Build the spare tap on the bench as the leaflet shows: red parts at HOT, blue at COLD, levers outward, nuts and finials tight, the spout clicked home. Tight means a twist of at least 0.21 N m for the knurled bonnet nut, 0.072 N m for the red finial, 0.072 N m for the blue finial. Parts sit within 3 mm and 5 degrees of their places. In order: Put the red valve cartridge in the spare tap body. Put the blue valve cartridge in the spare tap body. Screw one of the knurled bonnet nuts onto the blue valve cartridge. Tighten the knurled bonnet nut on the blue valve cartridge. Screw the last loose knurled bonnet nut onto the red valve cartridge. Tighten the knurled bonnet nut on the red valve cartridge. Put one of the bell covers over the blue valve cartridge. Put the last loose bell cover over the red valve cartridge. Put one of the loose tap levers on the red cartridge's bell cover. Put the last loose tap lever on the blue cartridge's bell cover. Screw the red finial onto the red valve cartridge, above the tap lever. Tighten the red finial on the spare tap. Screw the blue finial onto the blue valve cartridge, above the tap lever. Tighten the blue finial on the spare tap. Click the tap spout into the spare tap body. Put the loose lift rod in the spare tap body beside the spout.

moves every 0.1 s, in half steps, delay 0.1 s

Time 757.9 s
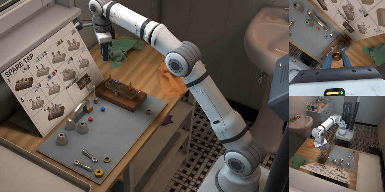C542 R460750580500600499470501595031e531706523

R516592527502494500500
R507578514
R504556504500498500500
R502536500
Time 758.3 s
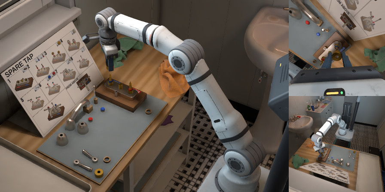C542 R463768586500600500467500594031e534705525

R500518500
hold
hold
hold
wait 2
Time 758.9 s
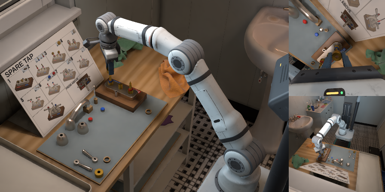C542 R463771586500600499467501594031e534705526

R500500498
R498504496500498502500
R498506496
R500508498
R500512500
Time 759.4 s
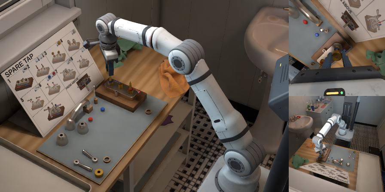C542 R462772585499600499466500594031e534705525

R500512500
R500510500
R500510500
R500512500
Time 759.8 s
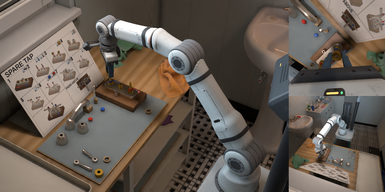C542 R462775585499600499466500594031e534705526

R500512500
R500510500
R500510500
R500510500
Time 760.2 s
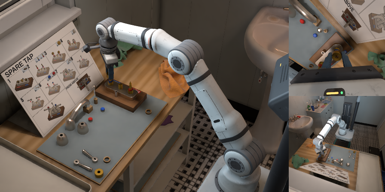C542 R462777585499600499466500594031e533706526

R500510500
R500510500
R502512500
R502512500
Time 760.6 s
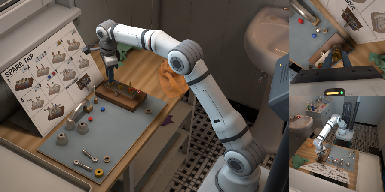C542 R462780585499600499466500594031e533706526

R500510500
R500510500
R500510498
R500510500
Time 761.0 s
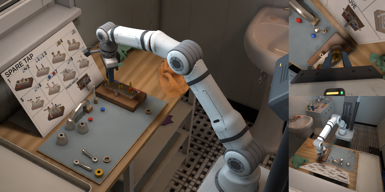C542 R462782585499600499466500594031e533706526

R500510500
R500512500
R500510500
R500508500
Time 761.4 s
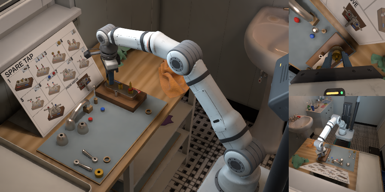C542 R462784585499600499466500594031e533707526

hold
hold
R498504500500544502500
R498504500500588500500
R498504502500610500500
